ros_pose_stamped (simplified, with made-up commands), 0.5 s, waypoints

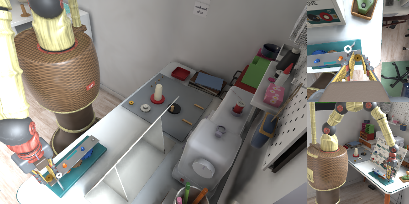R 398 -446 830, 0 0 -100, -14 -99 0, 23. Base. Camera 820 -559 1542, -29 64 -71, 87 48 8
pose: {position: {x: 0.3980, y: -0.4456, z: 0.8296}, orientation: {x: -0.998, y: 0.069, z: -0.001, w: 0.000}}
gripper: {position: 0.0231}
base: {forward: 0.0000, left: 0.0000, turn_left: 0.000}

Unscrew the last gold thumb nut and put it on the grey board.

pose: {position: {x: 0.3981, y: -0.4467, z: 0.8294}, orientation: {x: -0.921, y: -0.389, z: -0.002, w: -0.001}}
gripper: {position: 0.0165}
base: {forward: 0.0003, left: -0.0001, turn_left: 0.000}
